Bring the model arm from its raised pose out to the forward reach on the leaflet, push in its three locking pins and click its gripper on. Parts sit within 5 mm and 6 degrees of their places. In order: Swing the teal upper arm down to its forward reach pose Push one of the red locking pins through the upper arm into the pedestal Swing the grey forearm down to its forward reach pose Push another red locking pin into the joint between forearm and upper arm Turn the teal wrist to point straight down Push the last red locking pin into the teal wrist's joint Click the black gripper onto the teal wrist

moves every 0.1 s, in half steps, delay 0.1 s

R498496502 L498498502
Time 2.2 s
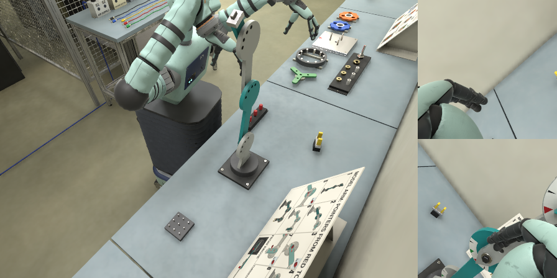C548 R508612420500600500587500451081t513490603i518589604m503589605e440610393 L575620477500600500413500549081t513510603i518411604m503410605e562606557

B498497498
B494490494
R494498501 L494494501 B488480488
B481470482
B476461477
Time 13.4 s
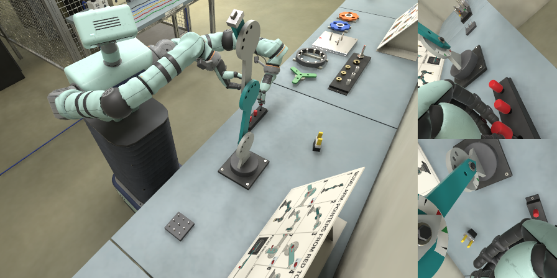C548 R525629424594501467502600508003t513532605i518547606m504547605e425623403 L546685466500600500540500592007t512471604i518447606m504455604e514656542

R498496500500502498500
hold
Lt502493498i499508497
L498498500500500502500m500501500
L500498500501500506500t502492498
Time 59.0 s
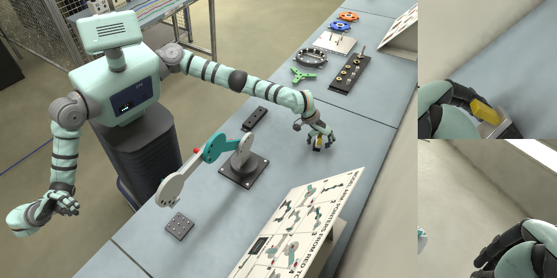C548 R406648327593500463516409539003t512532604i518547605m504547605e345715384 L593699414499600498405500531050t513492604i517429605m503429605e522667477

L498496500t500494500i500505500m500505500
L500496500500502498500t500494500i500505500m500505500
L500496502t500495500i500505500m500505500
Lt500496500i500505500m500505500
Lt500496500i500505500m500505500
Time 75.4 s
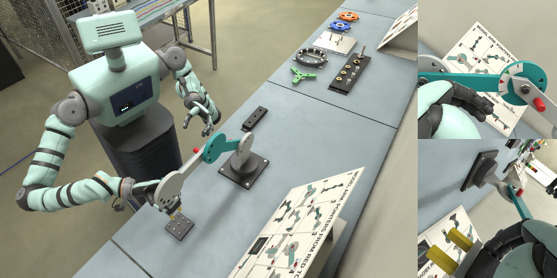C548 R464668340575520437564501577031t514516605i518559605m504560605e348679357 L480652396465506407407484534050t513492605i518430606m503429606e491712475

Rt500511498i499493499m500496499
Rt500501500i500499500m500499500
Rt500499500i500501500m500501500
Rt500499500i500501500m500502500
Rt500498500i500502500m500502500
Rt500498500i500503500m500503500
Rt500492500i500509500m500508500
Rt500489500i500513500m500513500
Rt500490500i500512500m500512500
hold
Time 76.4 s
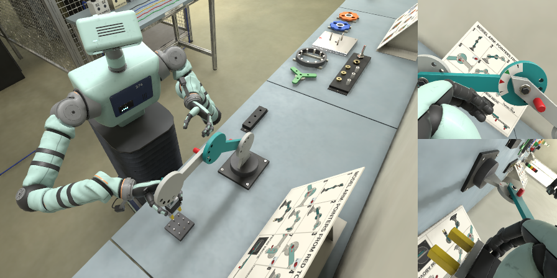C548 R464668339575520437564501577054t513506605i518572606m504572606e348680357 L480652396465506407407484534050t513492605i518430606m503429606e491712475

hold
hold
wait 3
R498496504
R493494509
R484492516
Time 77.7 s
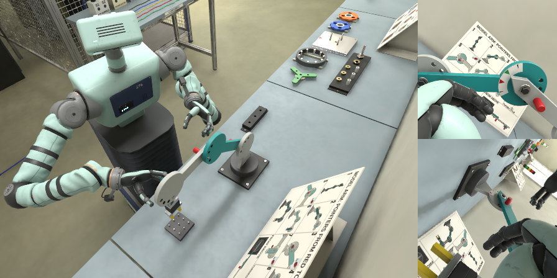C548 R453665348575520437564501577063t513502605i518577606m504577606e339677359 L480652396465506407407484534050t513492605i518430606m503429606e491712474

R439470556
R449474547
R464482534e464484516 L500498502
R480488520 L500498502
R493492509
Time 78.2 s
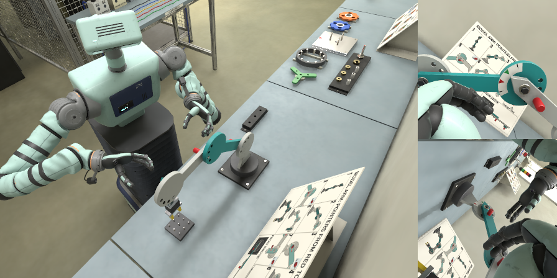C548 R440659360575520437564501577063t513502605i518577606m504577606e325673365 L480652396465506407407484534050t513492605i518430606m503429606e491712475

hold
hold
hold
hold
hold
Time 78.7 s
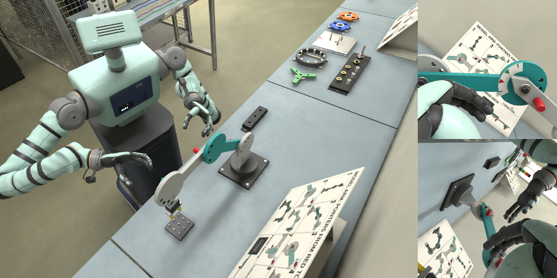C548 R440659360575520437564501577063t513502605i518577606m504577606e324673365 L480652396465506407407484534050t513492605i518430606m503429606e491711475

hold
hold
hold
hold
hold
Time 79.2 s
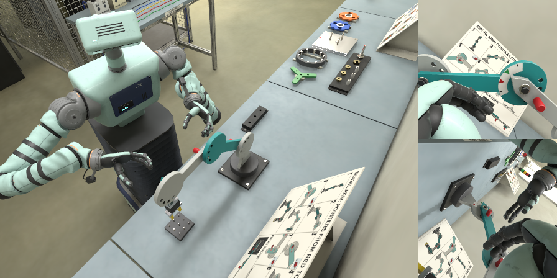C548 R439659360575520437564501577063t513502605i518577606m504577606e324673365 L480652396465506407407484534050t513492605i518430606m503429606e491711475

done
